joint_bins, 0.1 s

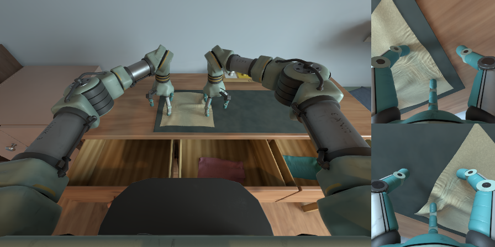R joints 89 15 -101 60 -120 102 105, 620 -134 896, -2 -9 -100, 3 100 -9, 100, tips 0 -58 147, 50 29 147, -51 30 146. L joints 81 11 -81 56 -144 116 92, 629 109 896, 0 9 -100, 4 100 9, 99, tips 0 57 147, 50 -29 147, -50 -29 147. Torso joints 364. Base. Head 0 50. Camera 104 0 1393, 63 0 -77, 0 -100 0

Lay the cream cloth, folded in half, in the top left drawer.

127 127 128 126 128 127 128 180 128 128 128 128 128 128 129 127 129 127 127 128 126 128 127 128 179 128 128 128 128 128 128 128 128 128 128 128 128 128 128 128
